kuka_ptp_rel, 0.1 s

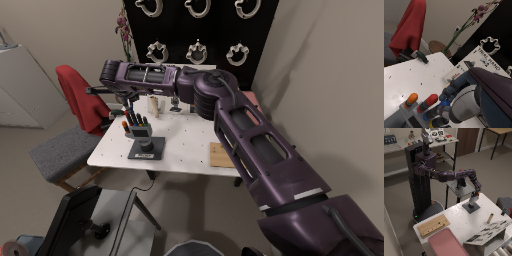R joints 98 -1 -95 62 67 -70 71, 621 113 264, 0 9 -100, 100 -2 0, 8, tips 13 27 105, 20 45 105, 5 51 105, -8 35 49, -19 34 44. Torso joints 671. Base. Head -14 46. Camera 129 -20 613, 68 -16 -72, -24 -97 0

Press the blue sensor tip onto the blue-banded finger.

PTP_REL {A1 -0.22, A2 0.00, A3 -0.08, A4 0.01, A5 -0.19, A6 0.15, A7 0.10}
GRIP(0.0)
SET_thumb({thumb_x 1.0, thumb_y 5.6, thumb_z -3.0})
SET_index({index_x -0.9, index_y -3.0, index_z -1.5})
SET_middle({middle_x 0.0, middle_y -2.6, middle_z -1.5})
SET_ring({ring_x 0.0, ring_y 0.0, ring_z -1.0})
SET_little({little_x 0.3, little_y 0.7, little_z -0.9})
